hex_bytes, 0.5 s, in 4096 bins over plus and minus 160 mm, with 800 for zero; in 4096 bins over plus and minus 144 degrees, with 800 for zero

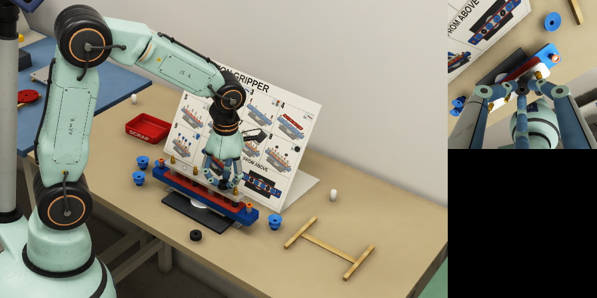R 20 990 1270, 0 100 0, -27 0 -96, 22, tips 0 -17 146, 17 9 147, -18 9 147. Base. Camera 1966, 1 58 82, 100 -2 0

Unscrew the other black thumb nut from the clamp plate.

8038048048007FC46EECA80081F7ED80080080081C8087F2800800800
